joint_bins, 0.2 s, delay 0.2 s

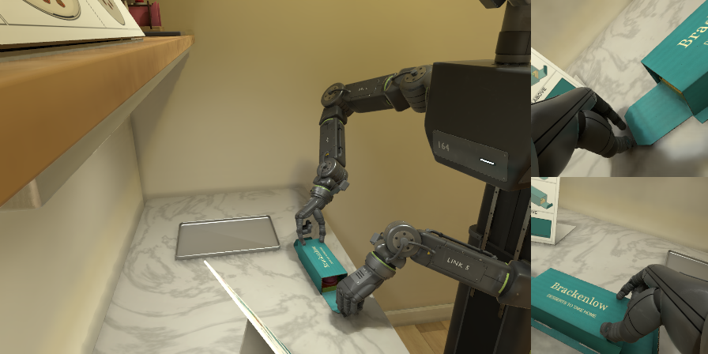R joints 48 75 -98 126 -4 -30 118, 380 -200 883, 4 51 -86, 100 -7 0, 24, tips 14 14 105, 13 64 105, 5 37 62, -8 34 55, -18 33 50. L joints -3 6 -39 112 -18 -76 36, 394 21 833, 0 0 -100, -100 7 0, 5, tips 13 -27 105, 13 -51 106, 5 -37 62, -8 -34 55, -18 -33 50. Torso joints 803. Base. Camera 768 563 1408, -30 -88 -37, -94 33 -2

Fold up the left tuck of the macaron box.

128 128 128 128 128 128 128 79 128 128 128 128 128 128 128 128 128 128 128 128 128 128 128 129 126 127 130 127 124 127 13 128 128 128 128 128 128 128 128 128 128 128 128 128 128 128 128 128 128 128
